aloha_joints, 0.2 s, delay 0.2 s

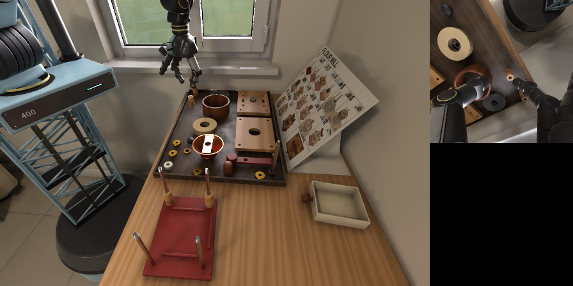R joints -24 26 38 125 -28 37 -91, 344 431 1005, 0 0 -100, -99 11 0, 44, tips 0 -35 176, 30 125 157, 0 32 178, -30 125 157. Torso joints 555. Camera 912 -141 1364, -46 60 -66, 81 59 -3
[-0.421, 0.462, 0.671, 2.178, -0.485, 0.648, -1.592, 0.29, 0.000, -0.035, 0.176, 0.030, 0.125, 0.157, 0.000, 0.032, 0.178, -0.030, 0.125, 0.157, 0.555]

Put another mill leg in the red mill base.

[-0.555, 0.566, 0.598, 2.164, -0.581, 0.578, -1.474, 0.29, 0.000, -0.035, 0.176, 0.030, 0.125, 0.157, 0.000, 0.033, 0.178, -0.030, 0.124, 0.157, 0.555]
